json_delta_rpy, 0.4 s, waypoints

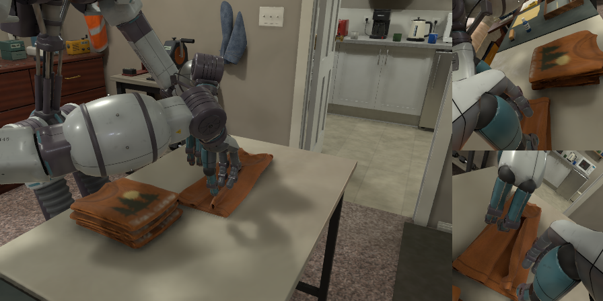R 553 -116 81, 0 0 -100, 17 99 0, 28, tips 22 34 153, 30 82 155, 6 83 155. L 444 -19 106, -4 4 -100, -31 95 5, 33, tips 22 -33 153, 30 -84 154, 6 -88 154. Base. Camera 829 -878 515, -30 87 -39, 94 33 1

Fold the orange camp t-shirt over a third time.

{"right": {"position": {"x": -0.1, "y": 0.7, "z": -2.9}, "rotation": {"roll": 0.0, "pitch": 0.0, "yaw": 0.8}, "thumb": {"thumb_x": -0.1, "thumb_y": 0.8, "thumb_z": 0.0}, "index": {"index_x": 0.0, "index_y": -0.2, "index_z": 0.0}, "middle": {"middle_x": 0.0, "middle_y": 0.4, "middle_z": 0.1}}, "left": {"position": {"x": 0.7, "y": -36.3, "z": -11.5}, "rotation": {"roll": -2.5, "pitch": -1.4, "yaw": -12.9}, "grip": 0.24, "thumb": {"thumb_x": 0.1, "thumb_y": 0.5, "thumb_z": 0.4}, "index": {"index_x": 0.0, "index_y": 0.7, "index_z": 0.9}, "middle": {"middle_x": 0.0, "middle_y": 3.0, "middle_z": -0.1}}}
